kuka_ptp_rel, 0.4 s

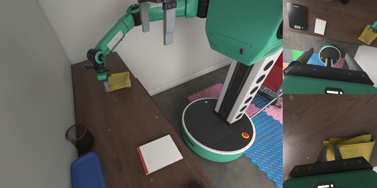R joints 90 33 -106 65 -84 74 -133, 773 -279 827, 0 0 -100, -26 -97 0, 24. L joints 130 25 -104 87 123 -96 59, 613 96 1214, 1 1 -100, 0 -100 -1, 110. Torso joints 589. Camera 782 423 1342, -22 -70 -68, -91 40 -12

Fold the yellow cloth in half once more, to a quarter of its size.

R: PTP_REL {A1 -0.02, A2 0.01, A3 -0.12, A4 0.25, A5 -0.28, A6 -0.24, A7 0.20}
R: GRIP(14.2)
